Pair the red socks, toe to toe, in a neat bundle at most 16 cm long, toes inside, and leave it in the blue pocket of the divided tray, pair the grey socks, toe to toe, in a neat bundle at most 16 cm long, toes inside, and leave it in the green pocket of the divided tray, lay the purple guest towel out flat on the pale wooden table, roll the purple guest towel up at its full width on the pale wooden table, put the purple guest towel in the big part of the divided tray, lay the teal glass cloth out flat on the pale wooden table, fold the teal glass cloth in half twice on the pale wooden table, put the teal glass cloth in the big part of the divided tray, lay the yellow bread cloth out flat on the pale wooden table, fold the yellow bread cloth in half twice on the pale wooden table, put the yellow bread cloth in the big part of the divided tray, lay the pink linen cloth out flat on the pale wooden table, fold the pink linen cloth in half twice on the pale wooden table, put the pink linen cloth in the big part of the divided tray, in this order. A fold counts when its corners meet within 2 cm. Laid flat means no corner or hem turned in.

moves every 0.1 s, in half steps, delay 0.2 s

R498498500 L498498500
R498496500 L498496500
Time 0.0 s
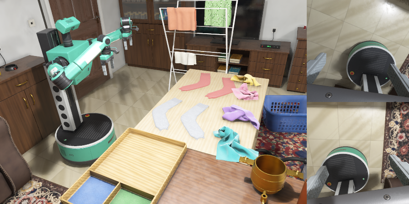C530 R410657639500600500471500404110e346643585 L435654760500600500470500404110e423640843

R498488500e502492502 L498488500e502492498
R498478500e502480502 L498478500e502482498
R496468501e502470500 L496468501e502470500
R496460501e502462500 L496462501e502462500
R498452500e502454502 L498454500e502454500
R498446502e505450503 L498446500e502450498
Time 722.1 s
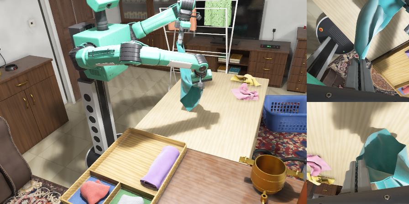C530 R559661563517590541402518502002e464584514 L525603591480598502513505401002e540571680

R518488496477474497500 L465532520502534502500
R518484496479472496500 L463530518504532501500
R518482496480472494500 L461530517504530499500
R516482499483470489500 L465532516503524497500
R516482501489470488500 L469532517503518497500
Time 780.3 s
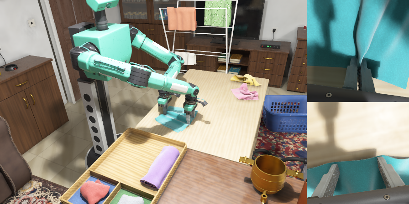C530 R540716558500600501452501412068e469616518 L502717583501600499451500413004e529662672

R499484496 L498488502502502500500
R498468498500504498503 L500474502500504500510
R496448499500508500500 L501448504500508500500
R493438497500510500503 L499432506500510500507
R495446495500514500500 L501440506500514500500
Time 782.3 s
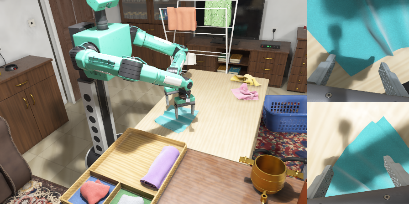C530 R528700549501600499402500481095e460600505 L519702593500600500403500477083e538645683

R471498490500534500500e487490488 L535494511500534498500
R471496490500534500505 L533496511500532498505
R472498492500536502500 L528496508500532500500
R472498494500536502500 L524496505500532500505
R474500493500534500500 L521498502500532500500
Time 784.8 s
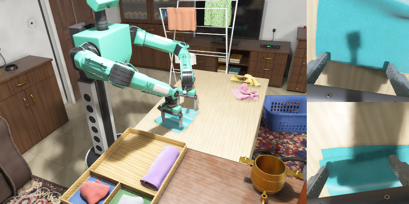C530 R509712545500600499419500559108e451604496 L539712592500600500411500546106e540641684

R498514500 L500514502
R498508502 L502508500
L500502500
hold
hold
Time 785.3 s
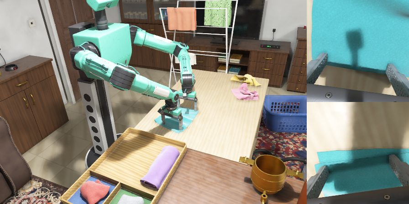C530 R509715546500600499419501559108e452606497 L539716593500600500411500546106e539643684

R498500500 L498500502
R498504500 L498504500
R498506500 L498506500
R498504500 L498504500
R498504500 L498504500
hold
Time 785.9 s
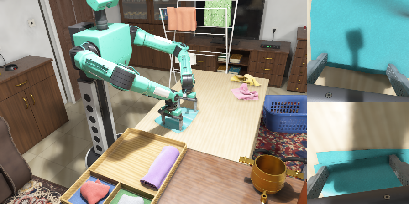C530 R509716546500600499419501559108e452607497 L539716593500600500411500546106e539643684

R498502498
R498502492500498500500
R501502487500494500500
R501502485500494500500 L498502500
R501502485500494500500
R501502485500494500500
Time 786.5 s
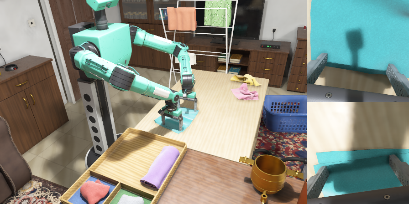C530 R509716544500600500417500556108e451607496 L539716593500600500411500546106e539643684

R501502485500494500500
R501502485500494500500
R501502485500494500500
R501502485500494500500
R501502484500494500500
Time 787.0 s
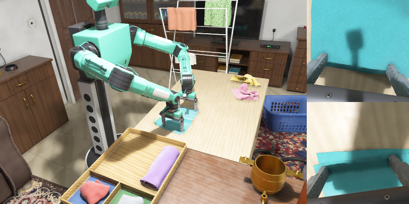C530 R510716541500600500415500552108e450607495 L539716593500600500411500546106e539643684

R501502484500496500500
R501502485500496500500
R501504485498494500500
R499504488
hold
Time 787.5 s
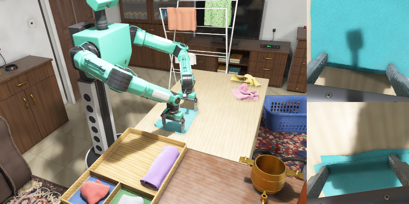C530 R511716537500600500412500548108e448608494 L539716593500600500412500547106e539643684

R497502497500500500500
hold
hold
hold
R498498498500500500497
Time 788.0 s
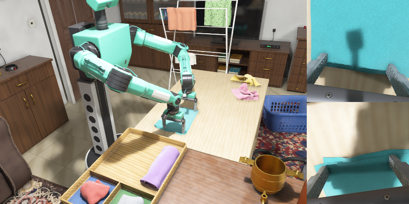C530 R511716536500600500411500546108e448608494 L539716593500600500412500547106e539643684

R498494498
R500486498
R500478498498500500490
R500472498498500500488
R501470496500500500476
R503468487
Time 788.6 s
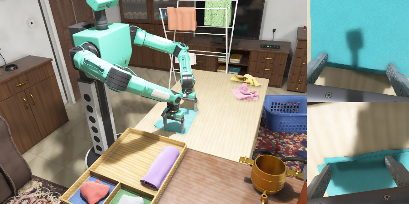C530 R511712536500600499411500546093e447605493 L539716593500600500411500547106e539643684

R506464480500500500488
R506466478
R504474483
R502486489
hold
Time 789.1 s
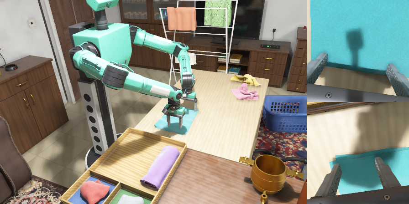C530 R512705531500600500411500546060e444601491 L539716593500600500411500546106e539643684

hold
hold
R498508500
R495518497
R495528495500502500500
R495532495
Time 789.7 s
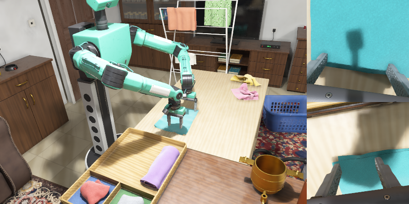C530 R512706530500600500411500546060e444602491 L539716593500600500411500546106e539643684

R493532497
R494524499
R496520501
R498516502
R498510502
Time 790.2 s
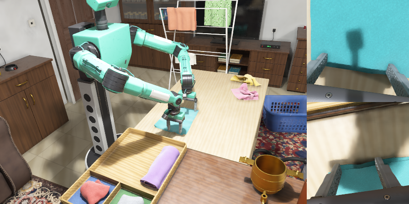C530 R511713529500600500412500547060e445607491 L539716593500600500411500546106e539643684

R498504502
Re507496505
R498500500
hold
hold
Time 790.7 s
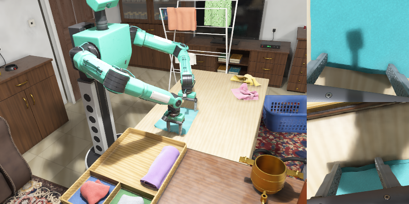C530 R511715530500600500412500547060e445607492 L539716593500600500411500546106e539644684

R498500502500502500500
R498504502
R499508504
R498506502
R498504502
R498504500
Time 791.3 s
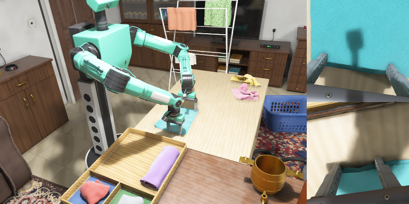C530 R511716530500600500412500548060e446608492 L539716593500600500411500546106e539644684

R500502500
R502502500
R506502499
R508502498
R509502496
